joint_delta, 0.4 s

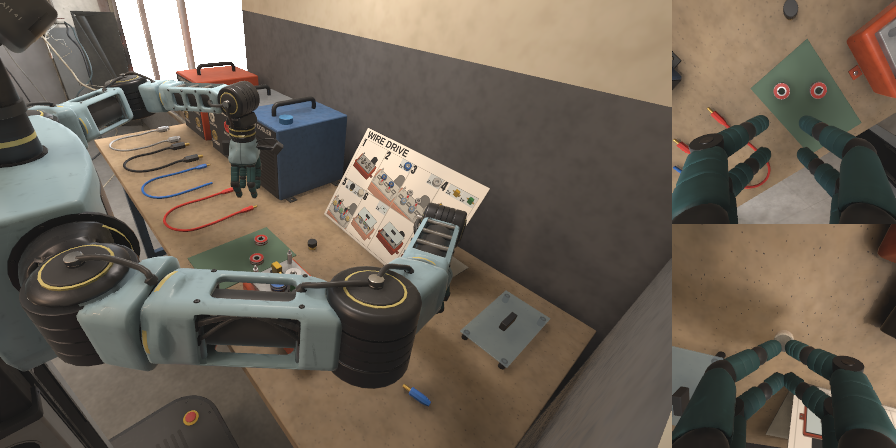R joints 91 48 -102 73 -87 74 98, 579 -319 896, 9 3 -100, -29 96 0, 3, tips 19 -10 129, 19 9 129, -19 6 128, -19 -6 128. L joints 91 45 -82 110 -87 97 -65, 438 150 1002, 0 0 -100, -64 -77 0, 28, tips 19 22 131, 19 -22 131, -19 -21 131, -19 22 131. Torso joints 687. Base. Camera 92 -562 1456, 55 60 -58, 76 -65 6

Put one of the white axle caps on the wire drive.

R560529514582508568565498t500506497i500491496m500494497r500507497 L499500499501499499500501t500500500i500499500m500500499r500499500 B500500500
